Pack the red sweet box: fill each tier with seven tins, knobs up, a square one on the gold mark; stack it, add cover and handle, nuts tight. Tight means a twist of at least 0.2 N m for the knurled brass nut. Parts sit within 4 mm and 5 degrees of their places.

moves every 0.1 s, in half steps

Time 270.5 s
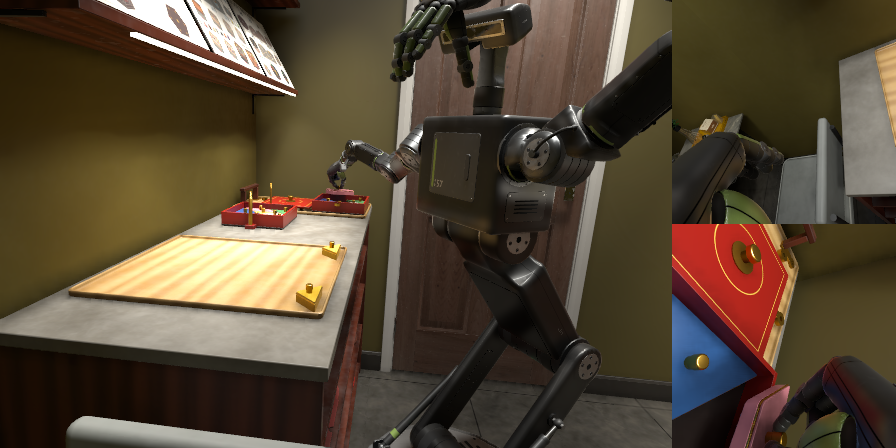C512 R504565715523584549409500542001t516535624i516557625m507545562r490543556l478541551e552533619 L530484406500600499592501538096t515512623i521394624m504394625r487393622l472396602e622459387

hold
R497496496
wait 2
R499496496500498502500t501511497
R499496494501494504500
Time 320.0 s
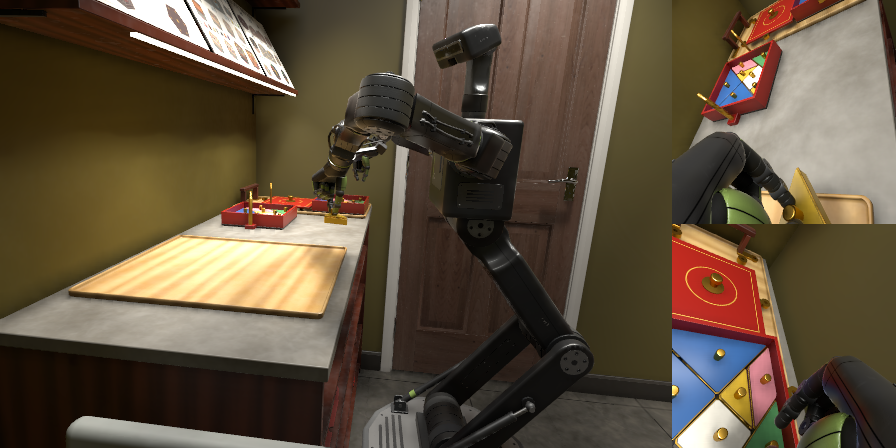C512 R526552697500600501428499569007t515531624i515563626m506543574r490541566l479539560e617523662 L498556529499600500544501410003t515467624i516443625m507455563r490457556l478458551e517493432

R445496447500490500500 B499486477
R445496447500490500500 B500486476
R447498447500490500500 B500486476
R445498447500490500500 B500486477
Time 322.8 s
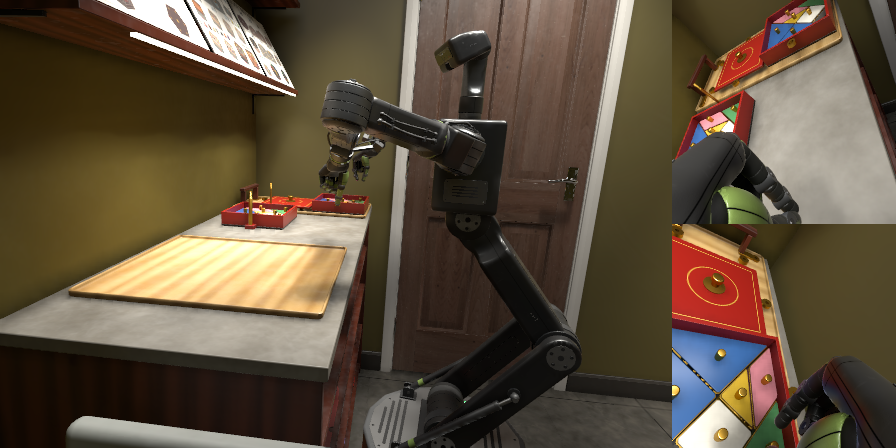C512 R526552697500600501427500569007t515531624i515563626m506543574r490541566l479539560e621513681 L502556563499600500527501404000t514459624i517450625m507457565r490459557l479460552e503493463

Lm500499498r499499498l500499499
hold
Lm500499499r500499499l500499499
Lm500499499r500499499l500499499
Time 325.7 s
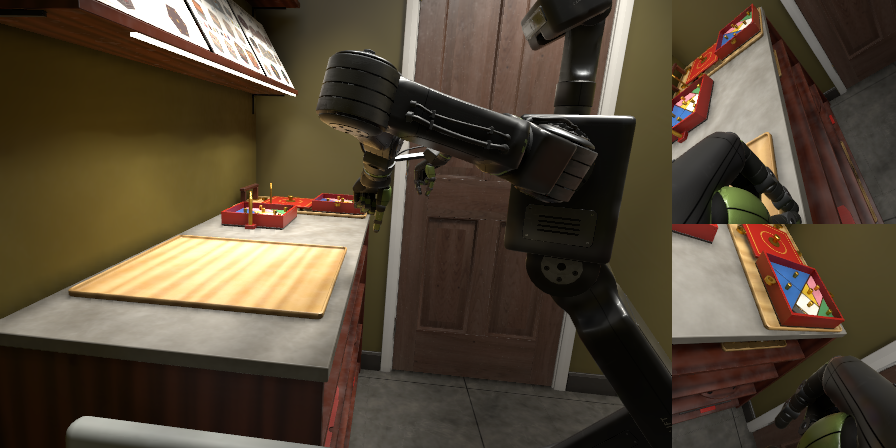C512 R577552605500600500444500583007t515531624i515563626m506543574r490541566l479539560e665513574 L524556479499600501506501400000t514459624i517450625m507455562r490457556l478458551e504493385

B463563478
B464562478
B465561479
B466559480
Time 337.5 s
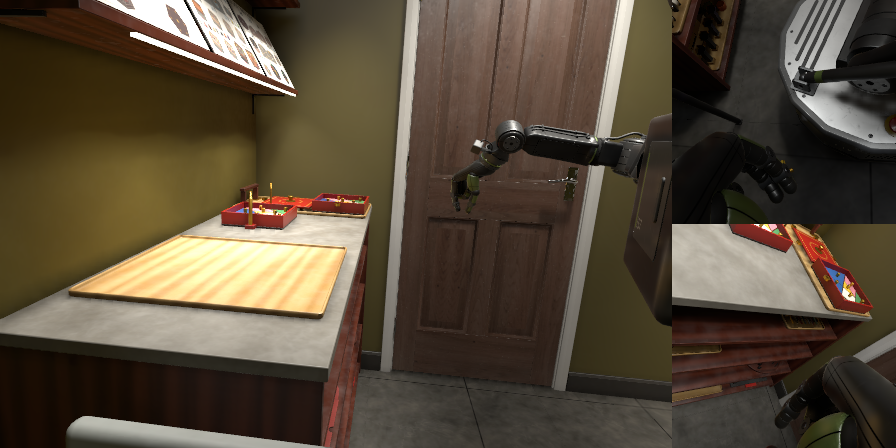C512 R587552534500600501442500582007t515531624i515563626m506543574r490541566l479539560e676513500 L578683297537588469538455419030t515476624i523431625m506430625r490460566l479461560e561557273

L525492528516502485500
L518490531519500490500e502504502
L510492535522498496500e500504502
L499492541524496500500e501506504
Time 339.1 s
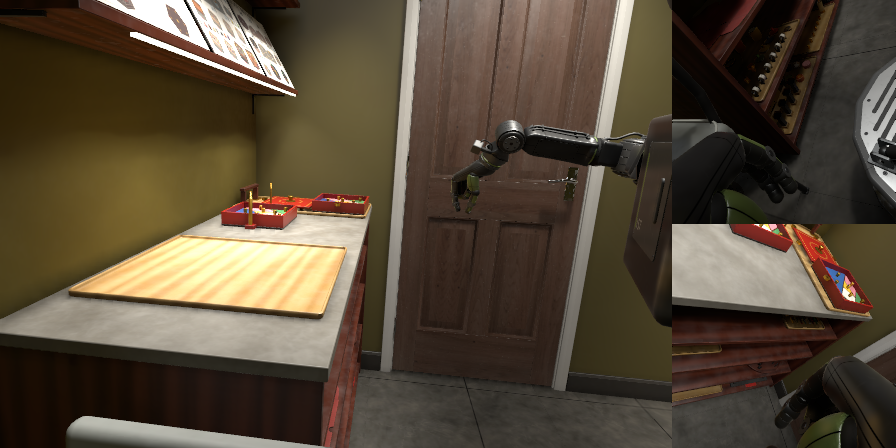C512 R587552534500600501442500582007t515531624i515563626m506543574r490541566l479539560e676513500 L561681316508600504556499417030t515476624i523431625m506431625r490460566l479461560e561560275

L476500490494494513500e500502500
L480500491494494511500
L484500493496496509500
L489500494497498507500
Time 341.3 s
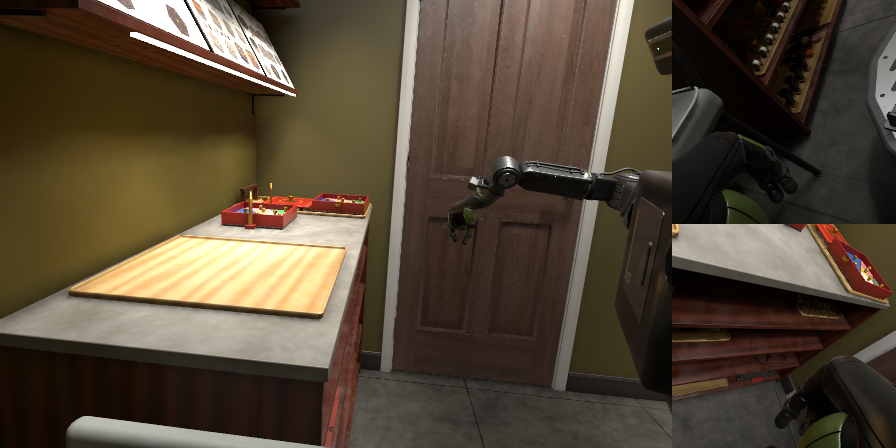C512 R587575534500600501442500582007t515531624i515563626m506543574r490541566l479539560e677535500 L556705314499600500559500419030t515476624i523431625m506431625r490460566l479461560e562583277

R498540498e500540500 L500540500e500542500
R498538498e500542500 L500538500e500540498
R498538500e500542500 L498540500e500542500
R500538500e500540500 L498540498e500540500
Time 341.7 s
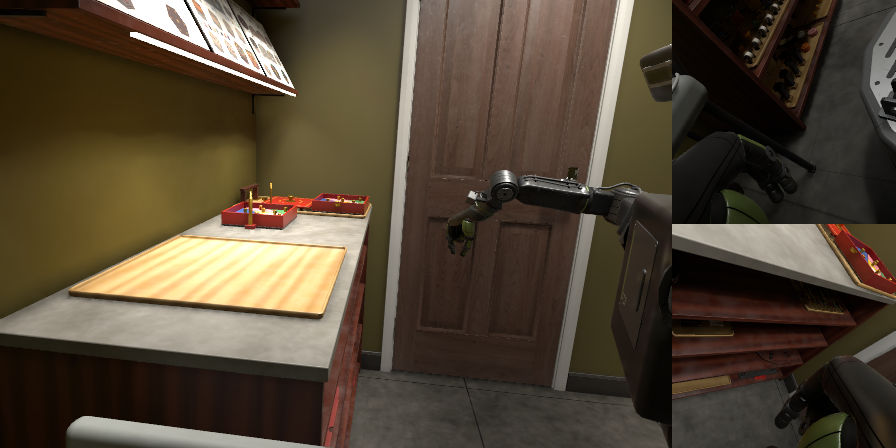C512 R587584534500600501442500582007t515531624i515563626m506543574r490541566l479539560e677543500 L556714314499600500559500419030t515476624i523431625m506431625r490460566l479461560e562592277

R500542500e500540500 L500542500e500542502
R498542500e500540500 L500540500e500540500
R498538500e500540500 L500538500e500540498
R498540500e500542500 L498540498e500542500
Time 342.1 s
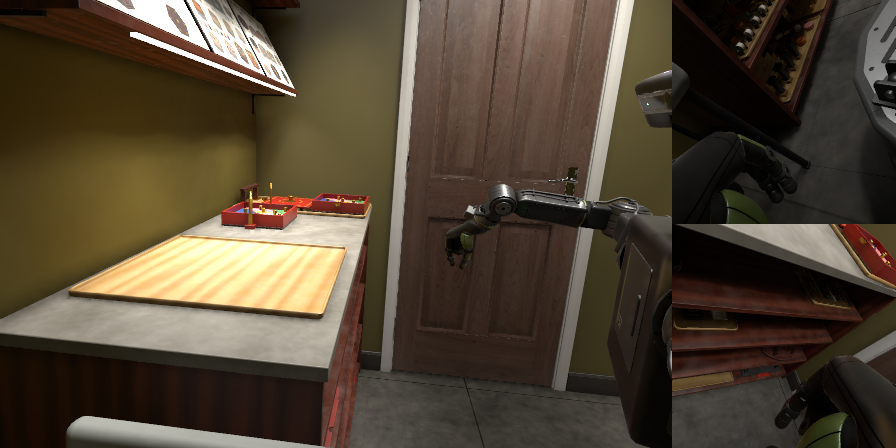C512 R587593534500600501442500582007t515531624i515563626m506543574r490541566l479539560e677552500 L556722314499600500559500419030t515476624i523431625m506430625r490460566l479461560e562601277

R498542500e500542500 L500542500e500542500
R498538500e500542500 L500540502e500542500
R500540500e500542500 L500538500e500540498
R498540500e500542500 L498542498e500542500
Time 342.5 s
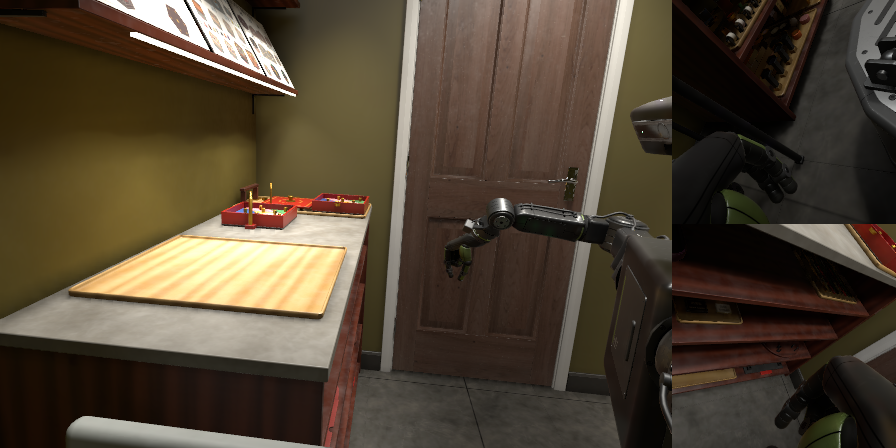C512 R587602534500600501442500582007t515531624i515563626m506543574r490541566l479539560e677561500 L556731314499600500559500419030t515476624i523431625m506431625r490460566l479461560e562610277

R498544500e500542500 L498542500e500544500
R498540500e500542500 L500540502e500542500
R498542500e500542500 L500542500e500542500
R498540500e500542500 L500542500e500542500
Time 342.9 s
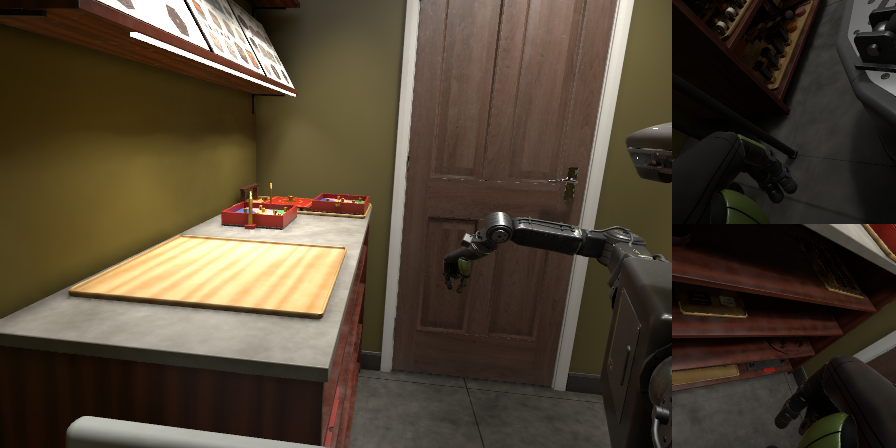C512 R587611534500600501442500582007t515531624i515563626m506543574r490541566l479539560e677570500 L556741314499600500559500419030t515476624i523431625m506430625r490460566l479461560e562619277

R498544498e500542500 L498542500e500542500
R498540500e500542500 L498540498e500540500
R498542500e500542500 L500542500e500542500
R498542500e500542500 L500542500e500544500
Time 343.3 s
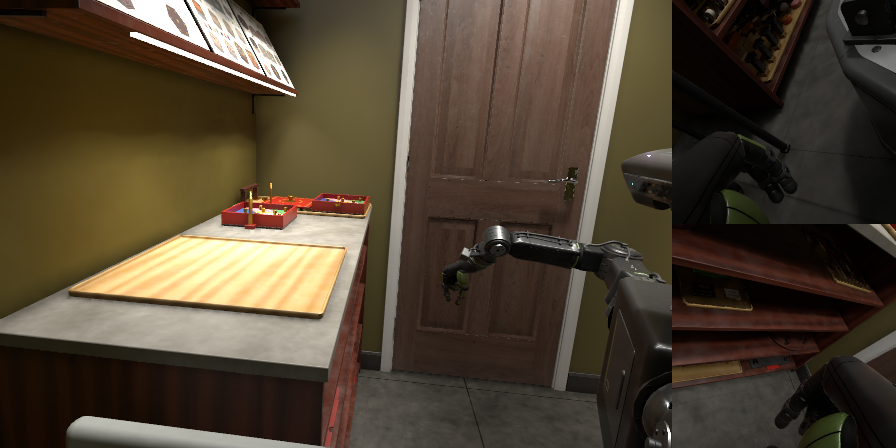C512 R587620534500600501442500582007t515531624i515563626m506543574r490541566l479539560e677579500 L556750314499600500559500419030t515476624i523431625m506431625r490460566l479461560e562628277

R498544500e500544500 L500542500e500544500
R498540500e500542500 L500540500e500542500
R498538500e500540500 L498540500e500540500
R500538500e500540500 L498538500e500540498
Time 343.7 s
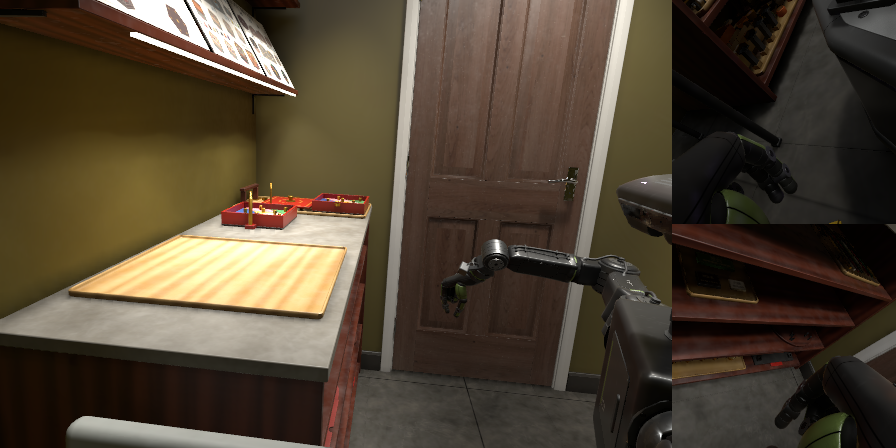C512 R587629534500600501442500582007t515531624i515563626m506543574r490541566l479539560e677588500 L556759314499600500559500419030t515476624i523431625m506431625r490460566l479461560e562637277

R498540500e500542500 L500540500e500540498
R498544500e500544500 L500542500e500544500
R498542500e500544500 L500542500e500544502
R498540500e500542500 L500540500e500542500
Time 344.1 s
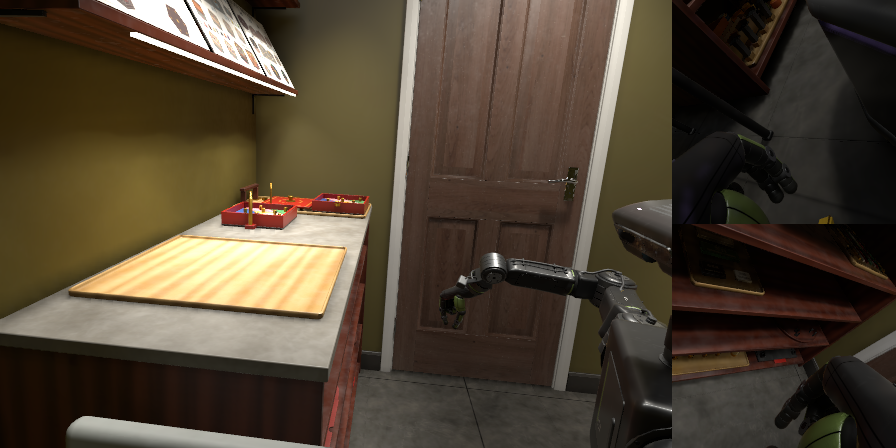C512 R587638534500600501442500582007t515531624i515563626m506543574r490541566l479539560e676598500 L556768314499600500559500419030t515476624i523431625m506430625r490460566l479461560e562646277

R500540500e502540500 L500540500e500542500
R500540500e500540500 L500540500e500540500
R498534500e500540500 L500536500e500536498
R498528500e498538500 L500528500e499530492
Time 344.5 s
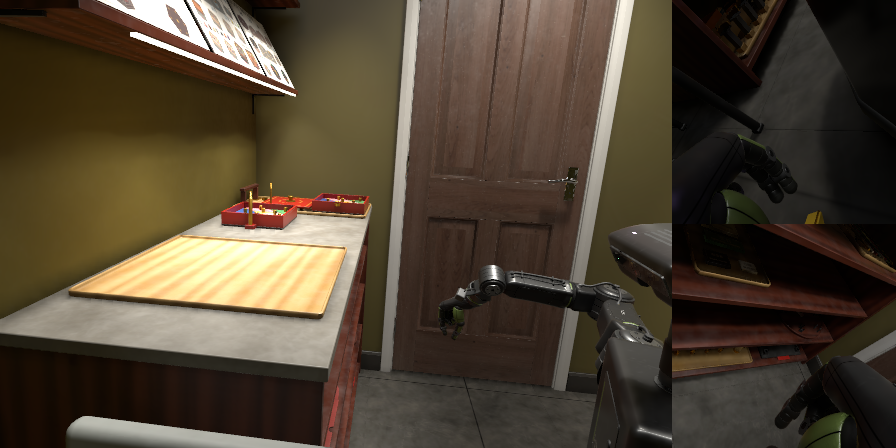C512 R587647534500600501442500582007t515531624i515563626m506543574r490541566l479539560e677606500 L556776314499600500559501419030t515476624i523431625m506430625r490460566l479461560e562655276

R498522500e500532500 L500520498e499522492
R500516500e500520500 L500514500e499516496
R498506500e500508500 L498508500
hold
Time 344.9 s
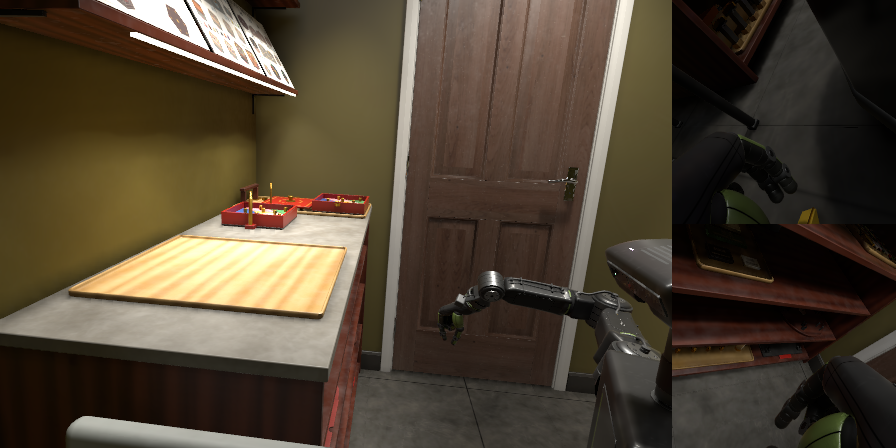C512 R587650534501600501442500582007t515531624i515563626m506543574r490541566l479539560e676611500 L556780314499600500559500419030t515476624i523431625m506431625r490460566l479461560e561658275

hold
hold
hold
L500504500
L500506500
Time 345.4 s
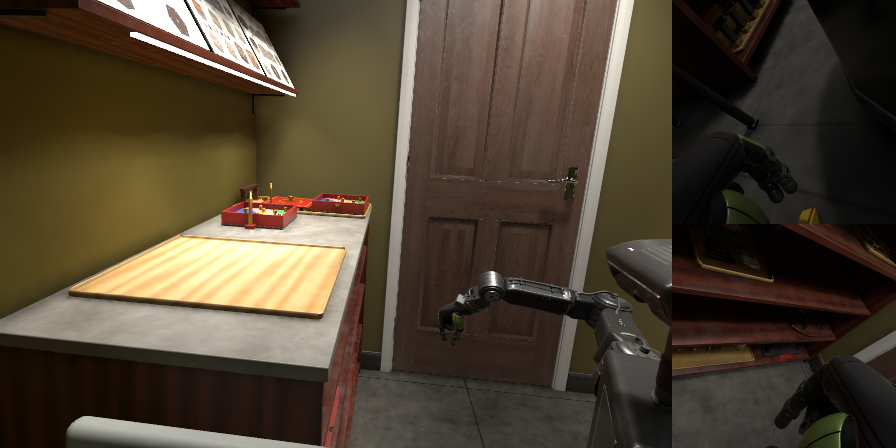C512 R587650534500600501442500582007t515531624i515563626m506543574r490541566l479539560e676611500 L556780314499600500559500419030t515476624i523431625m506431625r490460566l479461560e561659276

L500510502
L498512502
L498512502
L498510500
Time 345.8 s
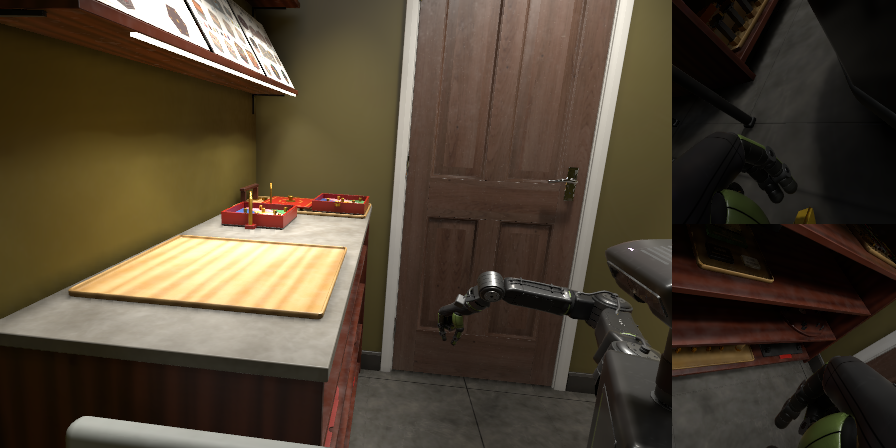C512 R587650534500600501442500582007t515531624i515563626m506543574r490541566l479539560e676611500 L555782314499600500559500419030t515476624i523431625m506430625r490460566l479461560e562661277

L500510500
L500512502500502500500
L500512502
L498512502
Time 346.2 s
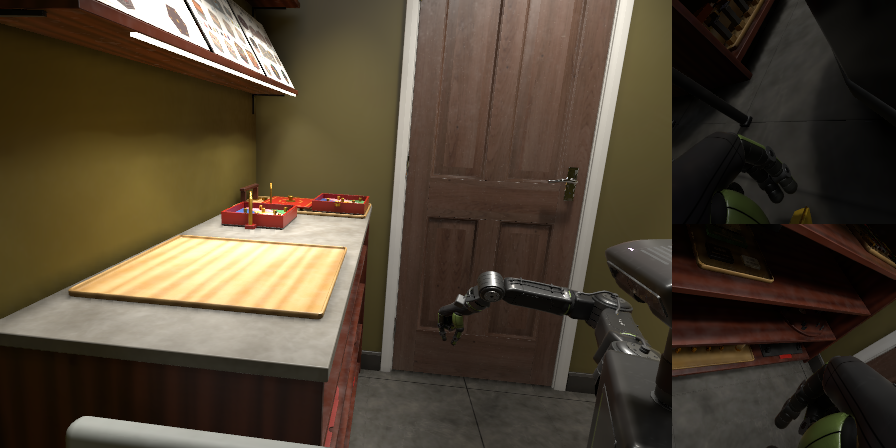C512 R587650534500600501442500582007t515531624i515563626m506543574r490541566l479539560e676611500 L555785314499600500558501419030t515476624i523431625m506431625r490460566l479461560e562663279

L498512500
L500510502
L500510500
L498512500
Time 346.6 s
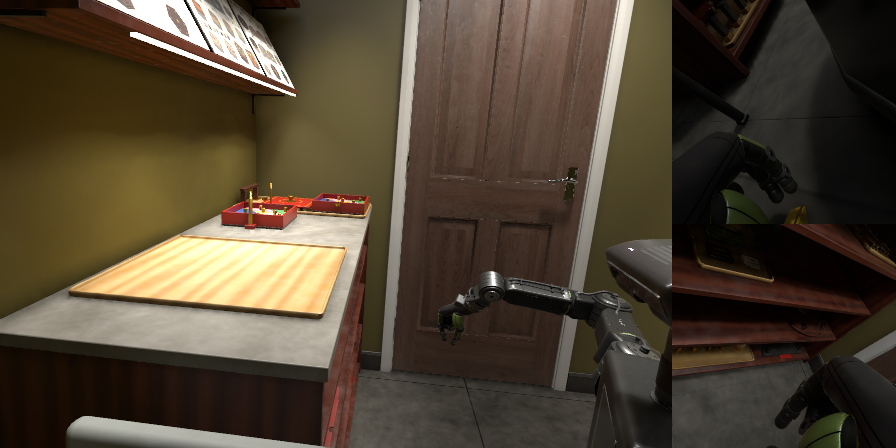C512 R587650534500600501442500582007t515531624i515563626m506543574r490541566l479539560e676611500 L555787314499600500558501419030t515476624i523431625m506431625r490460566l479461560e563665281

L498512500
L498510500
L498510498
L498512500
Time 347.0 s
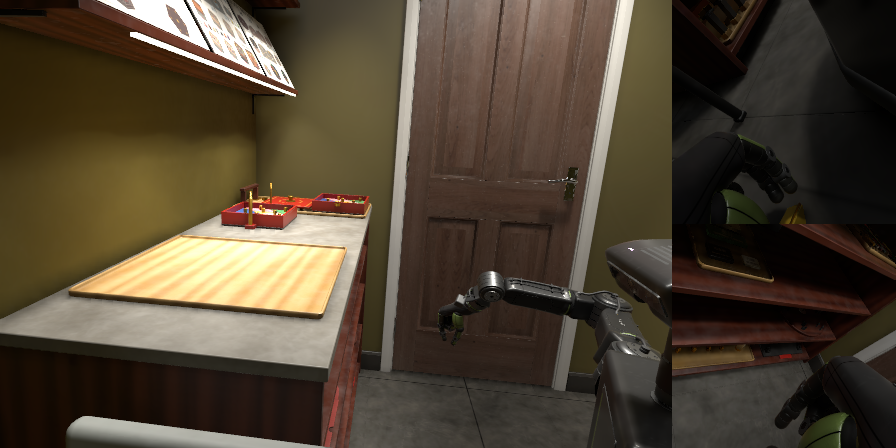C512 R587650534500600501442500582007t515531624i515563626m506543574r490541566l479539560e676611500 L555790314499600500558501419030t515476624i523431625m506431625r490460566l479461560e563667283

L498512500
L498510498
L498506498
L493504497
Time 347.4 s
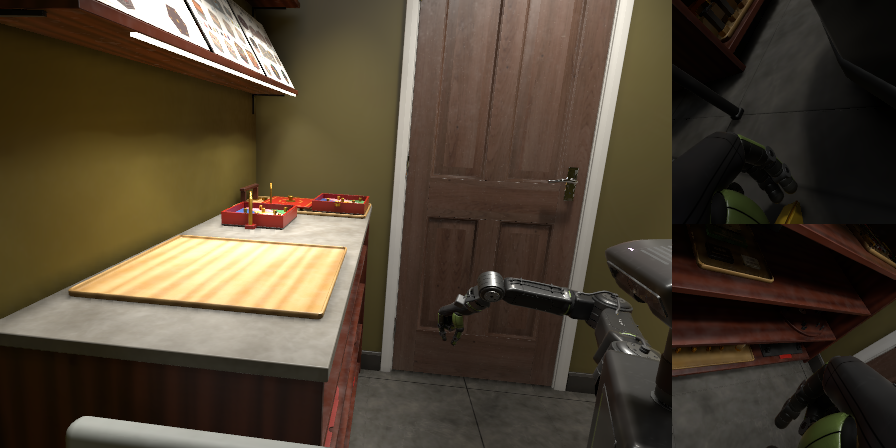C512 R587650534500600501442500582007t515531624i515563626m506543574r490541566l479539560e676611500 L554792314499600500558501419030t515476624i523431625m506431625r490460566l479461560e564669285

L491500496
L491498496
L493496495
L491496498
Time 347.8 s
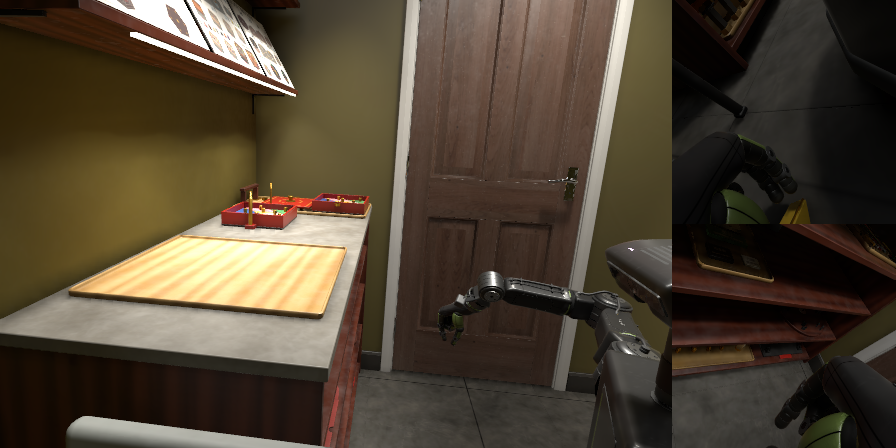C512 R587650534500600501442500582007t515531624i515563626m506543574r490541566l479539560e676611500 L553792313499600500558501419030t515476624i523431625m506430625r490460566l479461560e563669285

L491496498
L491496496
L493496495
L491496496
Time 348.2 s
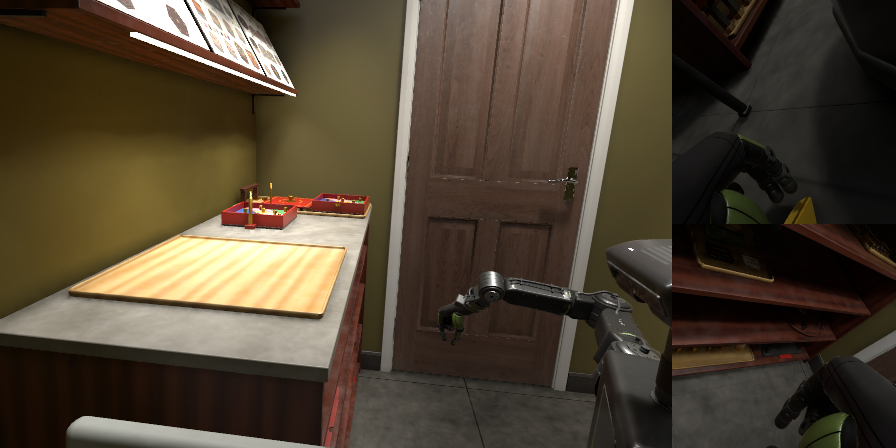C512 R587650534500600501442500582007t515531624i515563626m506543574r490541566l479539560e676611500 L551791313499600500558501419030t515476624i523431625m506431625r490460566l479461560e562668285

L491496498
L491496496
L491496496
L491498496
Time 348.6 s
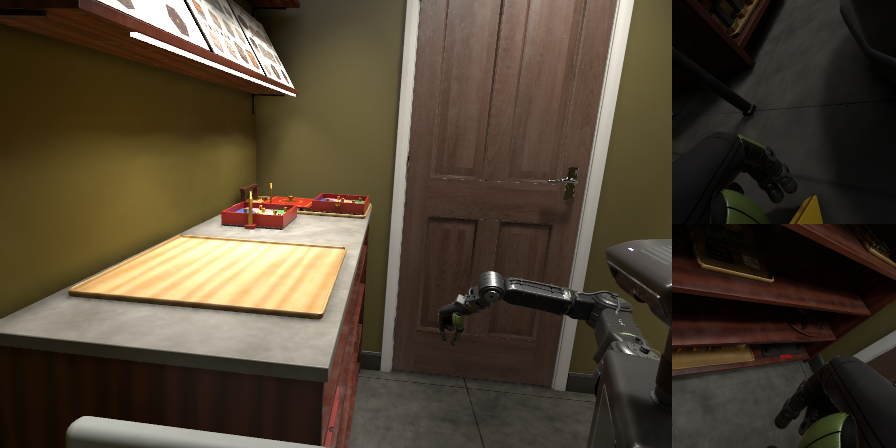C512 R587650534500600501442500582007t515531624i515563626m506543574r490541566l479539560e676611500 L549790312499600500558501419030t515476624i523431625m506430625r490460566l479461560e561667284

L491498496
L491500498
L489500496
L491500498
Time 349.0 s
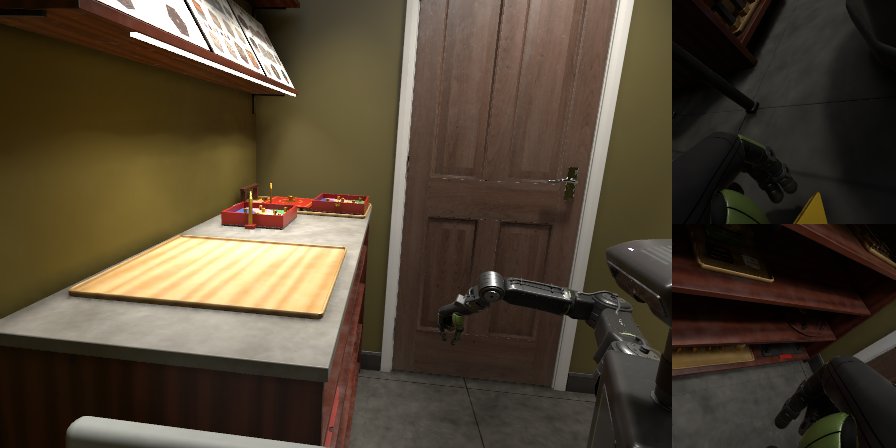C512 R587650534500600501442500582007t515531624i515563626m506543574r490541566l479539560e676611500 L547790311499600500558500419030t515476624i523431625m506430625r490460566l479461560e560667285

L491498498
L491500498
L491500496
L493500495
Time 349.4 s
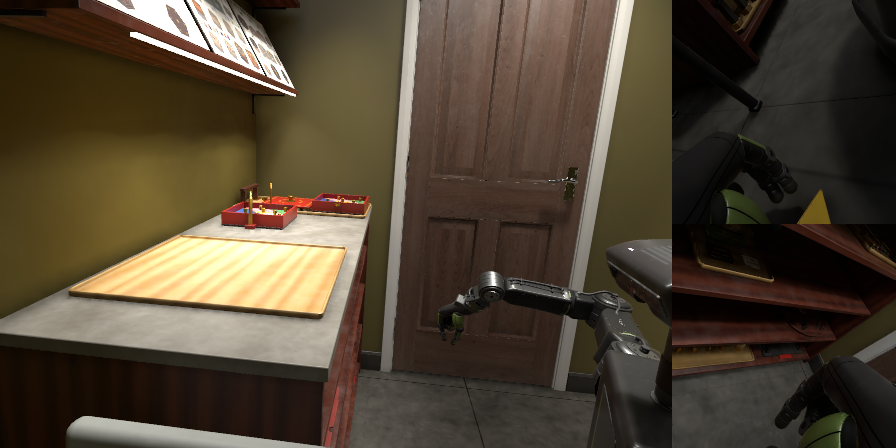C512 R587650534500600501442500582007t515531624i515563626m506543574r490541566l479539560e676611500 L545790310499600500558501419030t515476624i523431625m506430625r490460566l479461560e560667285

L493496497
L496492499
L496490499
L498490498
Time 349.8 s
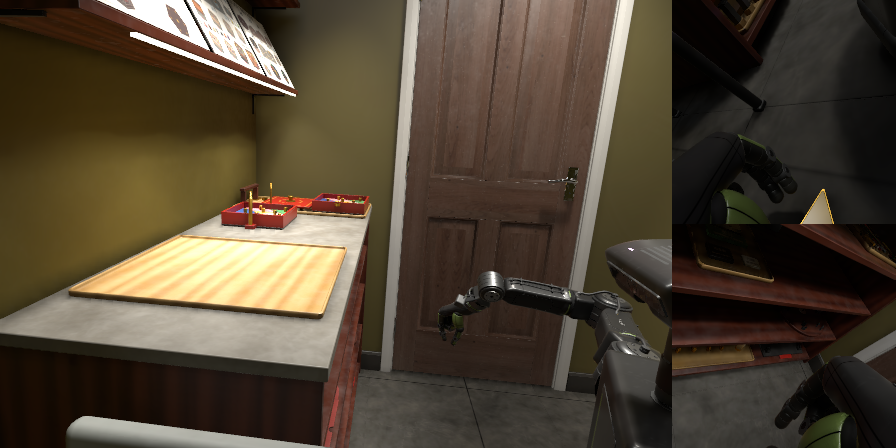C512 R587650534500600501442500582007t515531624i515563626m506543574r490541566l479539560e676611500 L544788310499600500558501419030t515476624i523431625m506431625r490460566l479461560e559666284

L500492498
L501496494
L502496491
L504496489
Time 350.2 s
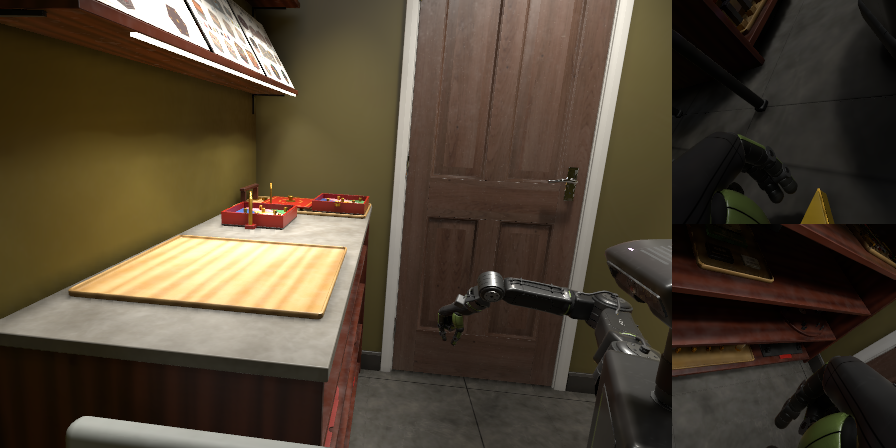C512 R587650534500600501442500582007t515531624i515563626m506543574r490541566l479539560e676611500 L544787308499600500558500419030t515476624i523431625m506431625r490460566l479461560e559665283

L504496489
L504498491
L504500489
L504500489
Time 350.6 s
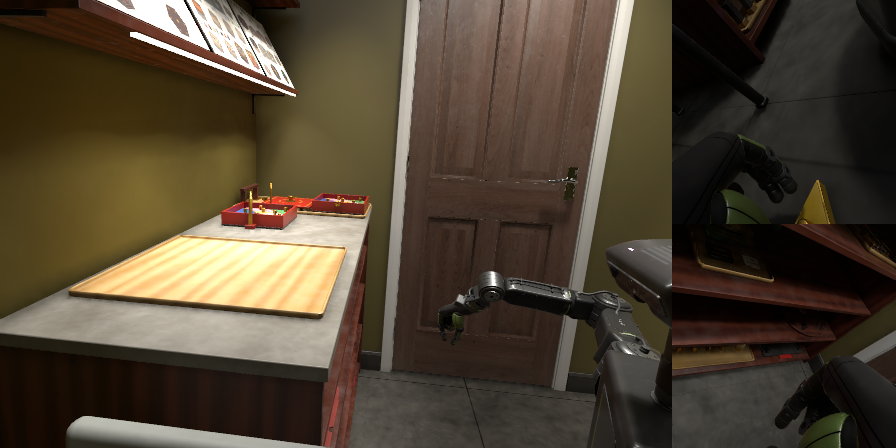C512 R587650534500600501442500582007t515531624i515563626m506543574r490541566l479539560e676611500 L545787306499600500558501419030t515476624i523431625m506431625r490460566l479461560e559664282

L504502489
L502502489
L503500493
L502500498
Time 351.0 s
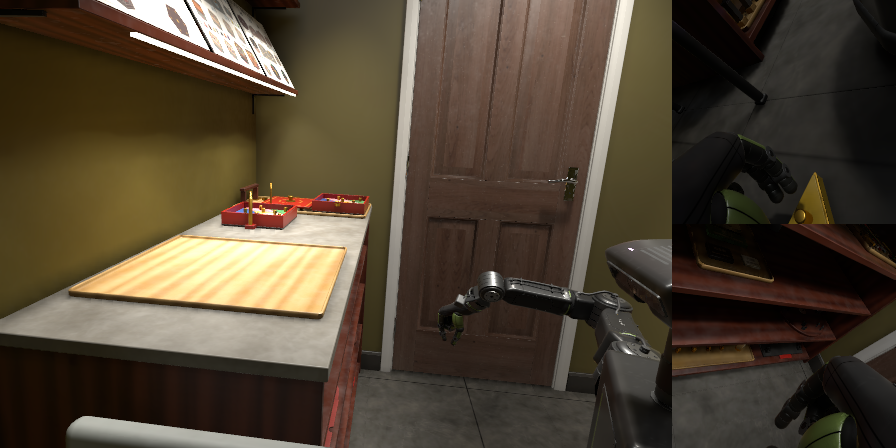C512 R587650534500600501442500582007t515531624i515563626m506543574r490541566l479539560e676611500 L546787304499600500558500419030t515476624i523431625m506431625r490460566l479461560e560665282

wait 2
Lm500501500
L498502500500502500500t500498500i500501500r500500499
L496506501t500493499i500503500m500503499r500500498l500500498
L496508501t500498500i500501500m500501500r500500499l501500500
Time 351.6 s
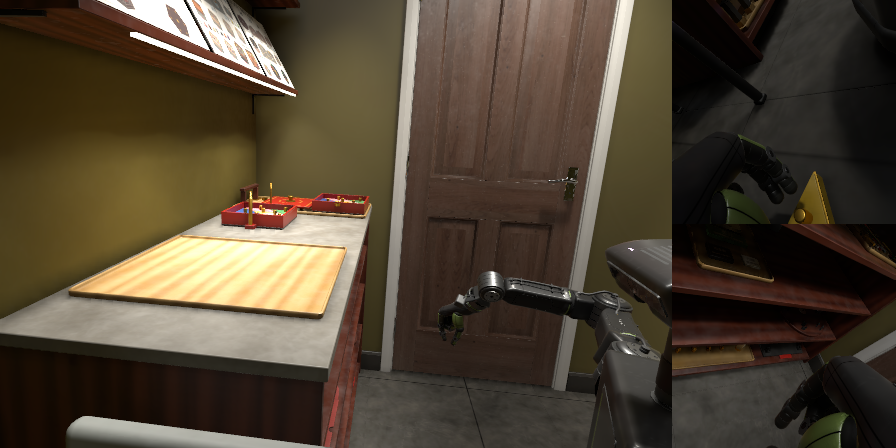C512 R587650534500600501442500582007t515531624i515563626m506543574r490541566l479539560e676611500 L546788304499600500557501418027t515474624i523432625m506432625r490460566l479461559e560666283

L498510498500502500500t500495499i500502499m500503499r500500499l500500499
L498512498t500500501i500501500m500500501r500500501l500500501
L498512500t500502501i500499501m500499501
L498510500t500499500i500501500m500501500
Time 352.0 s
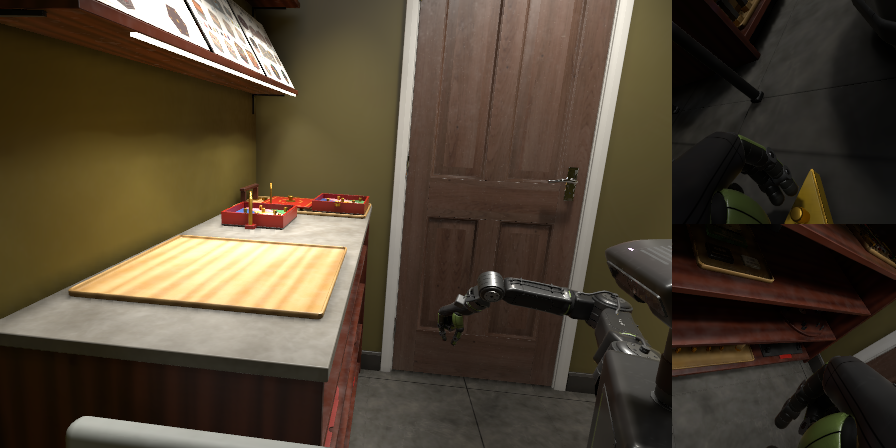C512 R587650534500600501442500582007t515531624i515563626m506543574r490541566l479539560e676611500 L545791304499600500557501417024t515472624i523433625m506433625r490460566l479461559e561668286

L500510500t500502500i501500500m500499500
L500512500m501500500
L500512500i500499500m500499500
L500510500
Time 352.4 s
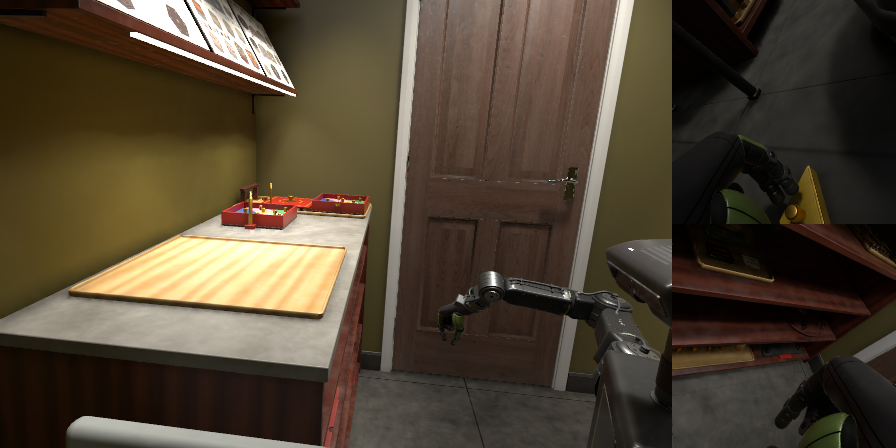C512 R587650534500600501442500582007t515531624i515563626m506543574r490541566l479539560e676611500 L545793304499600500557501418026t515473624i524433625m507433625r490460566l479461560e562671289

L500506498
L500504500
hold
hold
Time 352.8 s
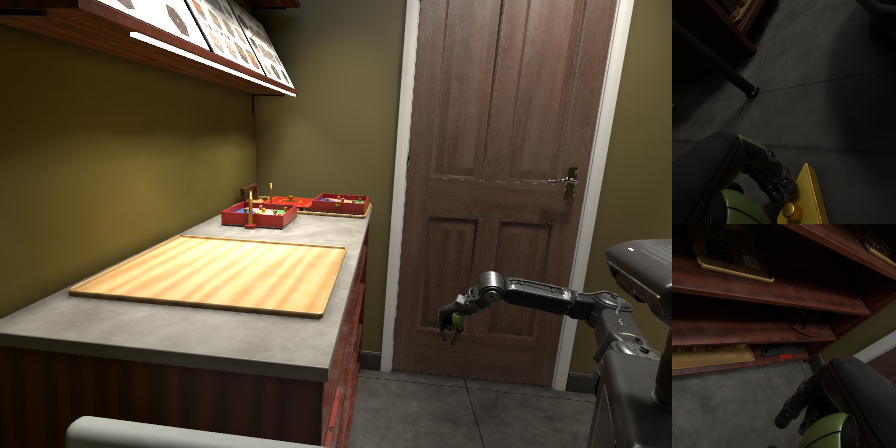C512 R587650534500600501442500582007t515531624i515563626m506543574r490541566l479539560e676611500 L545794304499600500557501418026t515473624i524433625m506432625r490460566l479461560e563673290

hold
Lt500495500i500504500m500504500
L502500500
Lt500495500m500504500
Lt500496500i500504500m500504500
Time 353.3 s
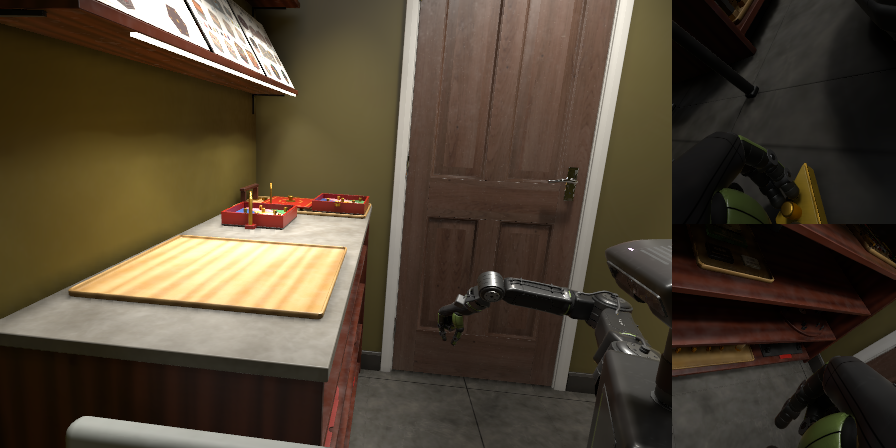C512 R587650534500600501442500582007t515531624i515563626m506543574r490541566l479539560e676611500 L545794304499600500557501418017t515468624i524436625m506437625r490460566l479461560e563673290

Lt500496500i500504500m500504500
Lt500496500i500504500m500504500
Lt500496500i500504500m500504500
Lt500496500i500504500m500504500
Lt500501500i500499500m500504500
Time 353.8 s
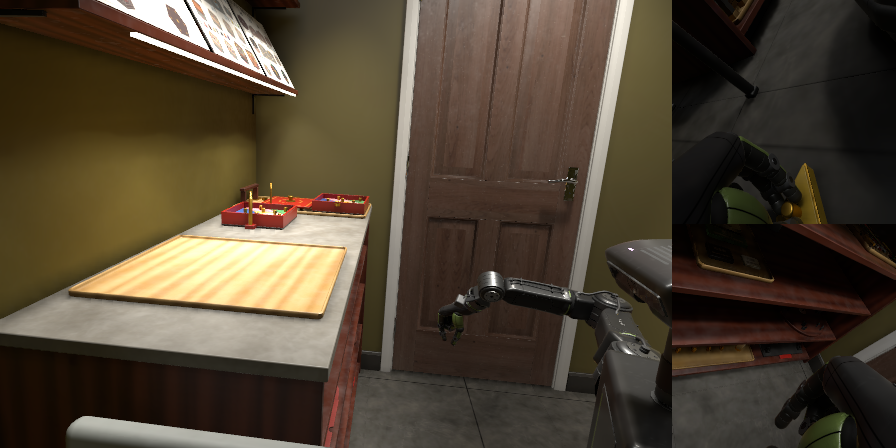C512 R587650534500600501442500582007t515531624i515563626m506543574r490541566l479539560e676611500 L545794304499600500557501418009t515465625i524441625m506443625r490460566l479461560e563673290

Li500499500m500502500
Lt500495498i499503499m500501499
Lt501489497i499505499m500502499r500500497l500500497
Lt500493498i500504499m500501499l501500497
Lt501494499m500502499r500500497
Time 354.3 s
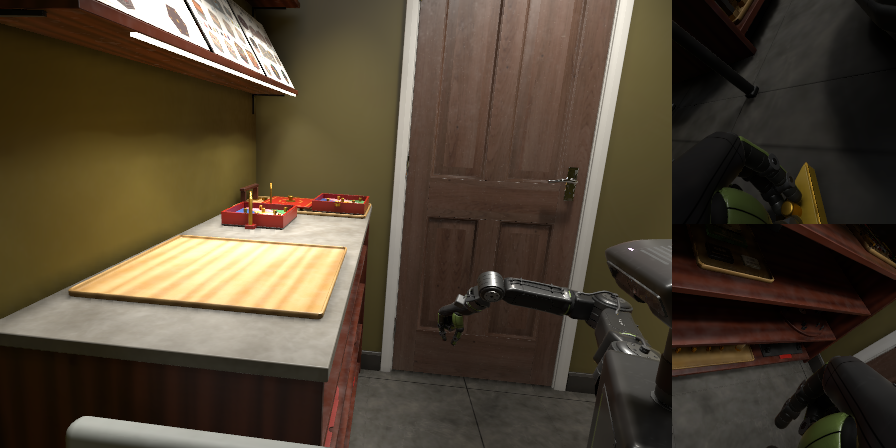C512 R587650534500600501442500582007t515531624i515563626m506543574r490541566l479539560e676611500 L545794304499600500557501418007t515463624i524441625m506443625r490460563l479461557e563673290

Lt501494498i499505498m500503498r500500497l501499498
Lt501493498l500500498
Lt501492498r500500497l500500498
Lr500500497l500500498
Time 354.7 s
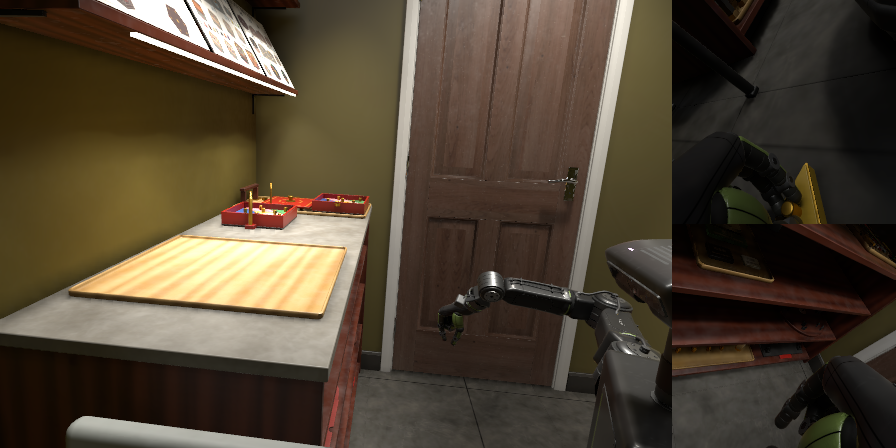C512 R587650534500600501442500582007t515531624i515563626m506543574r490541566l479539560e676611500 L545794304499600500557501418006t515463624i524441625m506444624r490460560l479461555e563673290

Ll500499498
Li499505499m500503499r500499497l500499498
L500498500t501492497l500499498
Lt501491497l500499498
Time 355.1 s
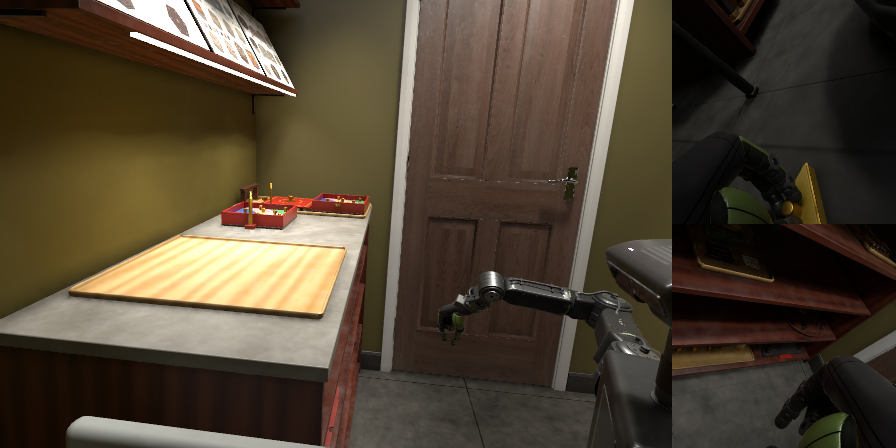C512 R587650534500600501442500582007t515531624i515563626m506543574r490541566l479539560e676611500 L545794304499600500557501418006t515463624i524441626m507443625r490459557l478459552e563673290

Li499506498r500499499
Ll500499499
L500498500m499504498r499499499
L500494500r499499499
